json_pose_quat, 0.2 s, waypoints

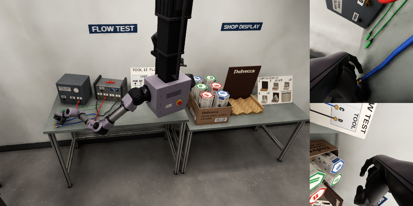R 302 -396 373, -33 -88 -35, 94 -25 -24, 13, tips 16 27 109, 23 66 110, 5 43 74, -11 40 66, -27 38 60. L 504 726 4, 9 50 -86, -96 -20 -21, 12, tips 15 -27 108, 23 -66 109, 5 -43 75, -11 -40 66, -27 -38 59. Base. Camera -1033 732 1191, 69 -42 -59, -50 -86 3
{"right": {"position": [0.302, -0.396, 0.373], "rotation": [0.263, 0.609, 0.551, -0.507], "gripper": 0.013, "thumb": [0.016, 0.027, 0.109], "index": [0.023, 0.066, 0.110], "middle": [0.005, 0.043, 0.074], "ring": [-0.011, 0.040, 0.066], "little": [-0.027, 0.038, 0.060]}, "left": {"position": [0.504, 0.726, 0.004], "rotation": [0.230, -0.764, 0.590, 0.122], "gripper": 0.012, "thumb": [0.015, -0.027, 0.108], "index": [0.023, -0.066, 0.109], "middle": [0.005, -0.043, 0.075], "ring": [-0.011, -0.040, 0.066], "little": [-0.027, -0.038, 0.059]}, "base": [0.000, 0.000, 0.000]}

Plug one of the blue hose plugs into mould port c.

{"right": {"rotation": [0.259, 0.604, 0.554, -0.510], "gripper": 0.014}, "left": {"position": [0.504, 0.725, 0.002], "rotation": [0.230, -0.764, 0.590, 0.121], "gripper": 0.001, "thumb": [0.016, -0.034, 0.108], "index": [0.022, -0.055, 0.109], "ring": [-0.011, -0.041, 0.066]}, "base": [0.000, 0.000, -0.001]}
